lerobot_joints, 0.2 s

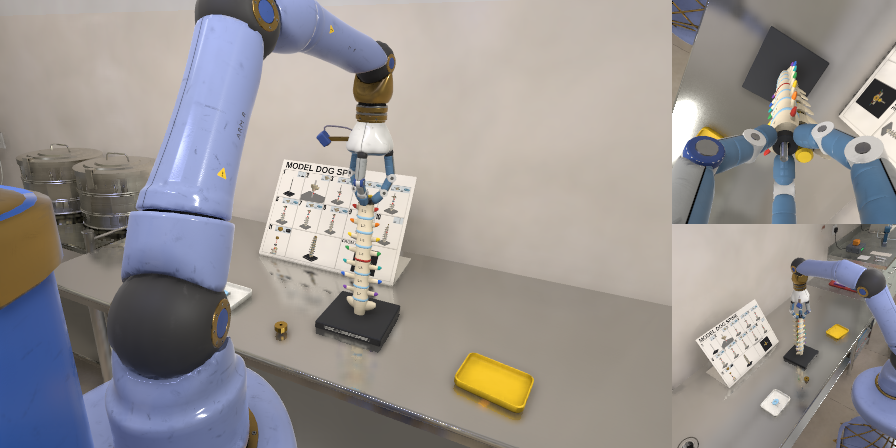R joints 1 27 -29 78 13 78 -12, 524 -180 292, 0 -1 -100, 95 -32 0, 17, tips 0 -15 147, 15 9 147, -15 9 147. Torso joints 530. Base. Camera -270 -190 525, 93 8 -35, 10 -99 4
{"j1.pos": 1.3, "j2.pos": 27.1, "j3.pos": -29.1, "j4.pos": 78.1, "j5.pos": 12.7, "j6.pos": 78.0, "j7.pos": -11.8, "grip.pos": 12, "thumb_x.pos": 0.0, "thumb_y.pos": -15.2, "thumb_z.pos": 147.2, "index_x.pos": 14.8, "index_y.pos": 8.9, "index_z.pos": 146.7, "middle_x.pos": -14.7, "middle_y.pos": 8.7, "middle_z.pos": 147.1, "t1.pos": 529.8, "forward.pos": 0.0, "left.pos": 0.0, "turn_left.pos": 0.0}

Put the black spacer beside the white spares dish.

{"j1.pos": 1.7, "j2.pos": 27.1, "j3.pos": -29.1, "j4.pos": 76.4, "j5.pos": 12.7, "j6.pos": 79.7, "j7.pos": -11.7, "grip.pos": 0, "thumb_x.pos": 0.0, "thumb_y.pos": -9.3, "thumb_z.pos": 144.7, "index_x.pos": 8.8, "index_y.pos": 4.9, "index_z.pos": 143.6, "middle_x.pos": -7.3, "middle_y.pos": 4.4, "middle_z.pos": 143.8, "t1.pos": 529.9, "forward.pos": 0.0, "left.pos": 0.0, "turn_left.pos": 0.0}
